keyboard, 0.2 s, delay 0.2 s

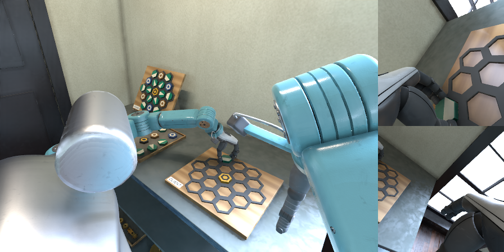R 190 254 222, 0 100 0, 83 0 56, 96, tips 15 -12 123, 21 106 124, 4 106 125. L 177 513 700, 0 100 0, -94 0 -34, 39, tips 14 -20 124, 21 -74 125, 4 -75 125. Base. Camera 550, 1 46 89, 100 -3 0

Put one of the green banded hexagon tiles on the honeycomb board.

L> z5 thumb 0 2 0 index 0 -2 0 middle 0 -2 0
